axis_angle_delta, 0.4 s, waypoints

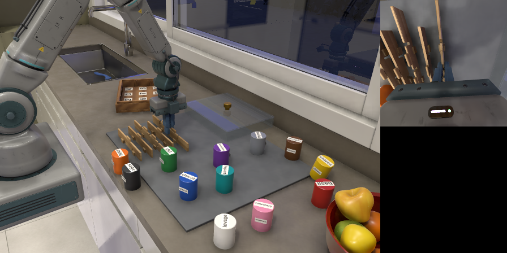R 508 16 34, 0 0 -100, 100 -3 0, 4. Base. Camera 12 -847 563, 49 74 -46, 83 -56 0

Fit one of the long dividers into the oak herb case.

position: 0.1 0.3 6.0; rotation: 0.42 0.47 -0.78 0.3; gripper: 0.0
base: 0.0 0.0 0.0
